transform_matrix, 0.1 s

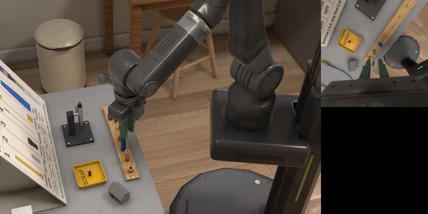R 419 219 931, 0 0 -100, -49 -87 0, 20. Camera 308 1238 1991, 2 -73 -69, -100 -7 5
matrix: 0.873 -0.488 -0.002 0.419 -0.488 -0.873 -0.002 0.219 -0.001 0.003 -1.000 0.931; gripper: 0.020

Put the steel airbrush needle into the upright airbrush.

matrix: 0.876 -0.481 -0.003 0.419 -0.481 -0.876 -0.003 0.219 -0.001 0.004 -1.000 0.932; gripper: 0.000
